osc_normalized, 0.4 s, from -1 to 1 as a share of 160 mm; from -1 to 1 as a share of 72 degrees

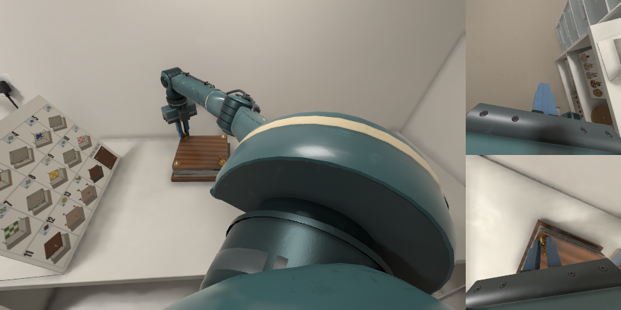R 516 -582 82, 0 -1 -100, -46 -89 1, 13. L 428 251 203, 37 -1 -93, -1 -100 1, 0. Base. Head -64 40. Camera 66 -76 523, 33 -69 -64, -90 -43 0

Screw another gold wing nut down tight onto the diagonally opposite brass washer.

[-0.007, -0.001, -0.001, -0.001, -0.001, -0.499, 0.85, 0.000, 0.000, 0.000, 0.000, 0.000, 0.000, 1.00, 0.000, 0.000, 0.000, 0.000, 0.000]
